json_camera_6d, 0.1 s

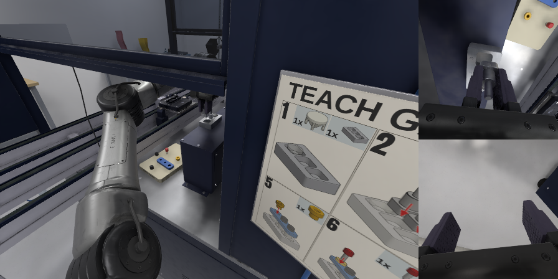R 72 744 228, 0 84 54, -9 -54 84, 94. L -16 -127 760, 0 84 54, -86 -28 43, 18. Base. Head 85 33. Camera 1377, 0 -84 -54
{"right": {"position": [0.072, 0.744, 0.228], "rotation": [-0.996, 0.048, -0.074, -0.088, -0.541, 0.836], "gripper": 0.094}, "left": {"position": [-0.016, -0.127, 0.760], "rotation": [-0.514, 0.467, -0.720, -0.858, -0.278, 0.432], "gripper": 0.018}, "base": [0.000, 0.000, 0.000], "head": [1.483, 0.575]}

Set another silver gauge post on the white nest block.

{"right": {"position": [0.072, 0.744, 0.228], "rotation": [-0.996, 0.048, -0.074, -0.088, -0.542, 0.836], "gripper": 0.094}, "left": {"position": [-0.010, -0.125, 0.756], "rotation": [-0.514, 0.466, -0.720, -0.858, -0.277, 0.433], "gripper": 0.000}, "base": [0.000, 0.000, 0.000], "head": [1.482, 0.575]}
